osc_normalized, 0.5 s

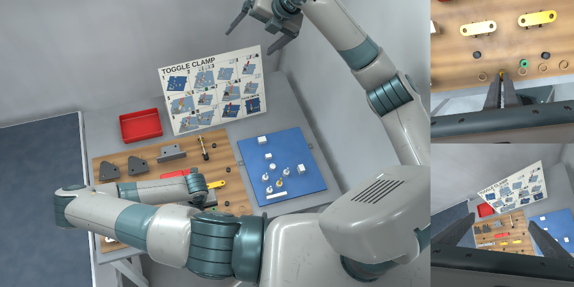R 683 221 557, 23 43 -87, -2 -89 -45, 128. L 315 338 44, 0 0 -100, 38 -93 0, 6. Camera -100 211 1292, 50 8 -86, 13 -99 -1

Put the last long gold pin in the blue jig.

[0.000, 0.000, 0.000, 0.000, 0.000, 0.000, -1.00, 0.103, -0.104, 0.415, 0.000, 0.000, 0.000, 0.99]
